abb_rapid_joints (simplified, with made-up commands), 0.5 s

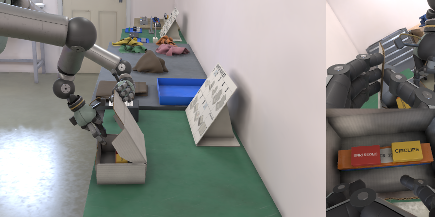R joints 83 -4 -125 104 -72 -49 -67, 468 13 114, 59 -1 -81, 1 -100 1, 47, tips 0 -30 139, 23 -39 43, 0 35 147, -23 -40 40. L joints 45 41 -67 63 -49 73 71, 523 113 245, -10 -98 14, -84 0 -55, 0, tips 0 10 144, 23 -5 146, 0 -5 146, -23 -4 146. Torso joints 836. Base. Camera 567 -1405 758, 8 93 -35, 100 -7 4
T_ROB_R: MoveAbsJ [83.0,-3.7,-125.3,103.8,-71.7,-48.9,-67.3], v10, fine, tool0;
T_ROB_R: g_MoveTo 47.2;
T_ROB_R: Set_thumb [0.0,-29.6,138.7];
T_ROB_R: Set_index [23.0,-39.3,43.3];
T_ROB_R: Set_middle [0.0,35.4,147.0];
T_ROB_R: Set_ring [-23.0,-39.9,39.7];
T_ROB_L: MoveAbsJ [45.1,40.8,-67.3,63.4,-49.1,73.3,71.4], v10, fine, tool0;
T_ROB_L: g_MoveTo 0.0;
T_ROB_L: Set_thumb [0.0,10.1,144.4];
T_ROB_L: Set_index [23.0,-5.1,146.1];
T_ROB_L: Set_middle [0.0,-5.1,145.6];
T_ROB_L: Set_ring [-23.0,-4.2,146.3];
Set_torso [836.3];
Set_base [0.0,0.0,0.0];

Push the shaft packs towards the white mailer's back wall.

T_ROB_R: MoveAbsJ [80.9,-4.8,-122.9,89.5,-68.2,-31.9,-81.5], v150, fine, tool0;
T_ROB_R: g_MoveTo 49.1;
T_ROB_R: Set_thumb [0.0,-29.3,138.5];
T_ROB_R: Set_index [23.0,-8.1,21.8];
T_ROB_R: Set_middle [0.0,37.0,146.9];
T_ROB_R: Set_ring [-23.0,-6.0,19.5];
T_ROB_L: MoveAbsJ [45.1,40.8,-67.3,63.5,-49.2,73.3,71.5], v10, fine, tool0;
T_ROB_L: Set_thumb [0.0,-13.7,131.0];
T_ROB_L: Set_index [23.0,8.4,139.5];
T_ROB_L: Set_middle [0.0,1.9,142.6];
T_ROB_L: Set_ring [-23.0,12.2,137.9];
